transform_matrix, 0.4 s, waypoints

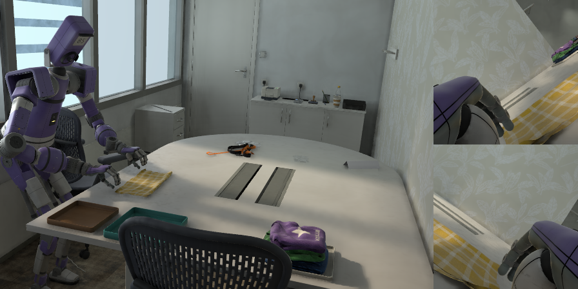R 485 -153 40, 65 9 -76, 75 11 65, 21, tips 15 29 124, 21 64 125, 4 65 125, -13 65 122. L 461 167 40, 64 -10 -76, -75 11 -65, 21, tips 15 -29 124, 21 -64 126, 4 -65 125, -13 -65 122. Base. Camera 1470 -1907 782, -26 93 -26, 96 29 6
right matrix: -0.145 0.750 0.646 0.485 0.989 0.112 0.093 -0.153 -0.002 0.652 -0.758 0.040; gripper: 0.021; thumb: 0.015 0.029 0.124; index: 0.021 0.064 0.125; middle: 0.004 0.065 0.125; ring: -0.013 0.065 0.122
left matrix: -0.149 -0.752 0.643 0.461 -0.989 0.112 -0.099 0.167 0.002 -0.650 -0.760 0.040; gripper: 0.021; thumb: 0.015 -0.029 0.124; index: 0.021 -0.064 0.126; middle: 0.004 -0.065 0.125; ring: -0.013 -0.065 0.122
base: 0.000 0.000 0.000

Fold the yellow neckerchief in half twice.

right matrix: -0.201 0.836 0.510 0.463 0.980 0.172 0.104 -0.156 -0.001 0.521 -0.854 0.062; middle: 0.004 0.065 0.126; ring: -0.012 0.065 0.122
left matrix: -0.198 -0.834 0.514 0.444 -0.980 0.170 -0.101 0.172 -0.003 -0.524 -0.852 0.062; thumb: 0.015 -0.028 0.124; ring: -0.012 -0.064 0.122
